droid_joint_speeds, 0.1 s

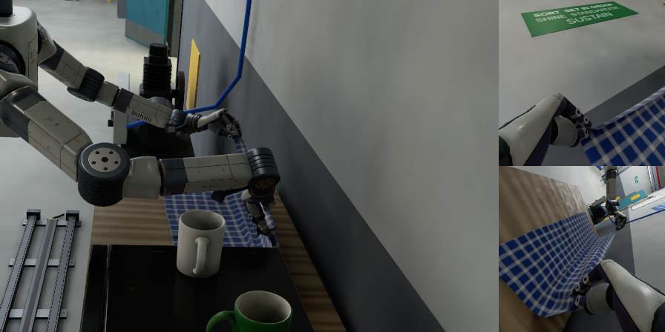R joints 61 39 -52 58 96 -74 -102, 683 -291 182, 40 0 -92, -15 99 -7, 0, tips 14 36 126, 24 47 125, 7 52 126, -10 43 56, -22 42 51. L joints 37 45 -50 62 23 37 35, 716 300 201, 79 -46 -41, -35 21 -91, 0, tips 16 -39 125, 25 -50 126, 4 -46 125, -10 -43 56, -22 -42 51. Torso joints 835. Base. Camera 337 -1546 860, 21 90 -38, 98 -18 12

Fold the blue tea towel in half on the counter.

[0.01, -0.02, 0.00, -0.05, 0.00, -0.01, -0.02, 1.00, 0.000, 0.000, 0.000, 0.000, 0.000, 0.000, 0.000, 0.000, 0.000, 0.000, 0.000, 0.000, 0.000, 0.000, 0.000, 0.02, -0.01, -0.01, -0.03, -0.01, 0.00, 0.01, 1.00, 0.000, 0.000, 0.000, 0.000, 0.000, 0.000, 0.000, 0.000, 0.000, 0.000, 0.000, 0.000, 0.000, 0.000, 0.000, 0.000, 0.000, 0.000, 0.00]
